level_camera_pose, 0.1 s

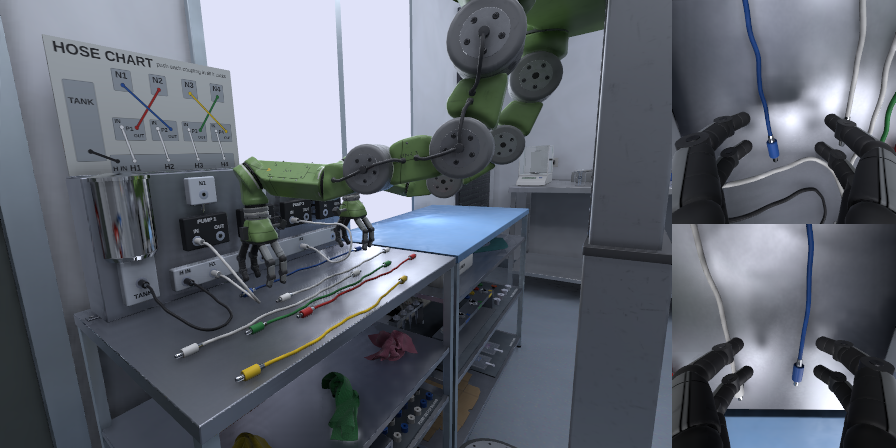R 50 275 1114, 4 100 0, -76 3 64, 80, tips 19 -53 147, 18 43 145, -18 43 145, -18 -46 146. L -198 274 810, 2 100 -3, 77 -3 -64, 83, tips 19 53 147, 18 -46 146, -18 -46 146, -18 46 146. Base. Camera 1163, -1 18 98, 100 5 0
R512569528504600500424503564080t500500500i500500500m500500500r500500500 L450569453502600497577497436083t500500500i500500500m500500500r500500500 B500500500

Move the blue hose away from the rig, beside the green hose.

R509569532502600501423501564061t500509498i500488486m500488486r500513487 L446569455499600498577499436065t500491499i500513487m500512487r500488487
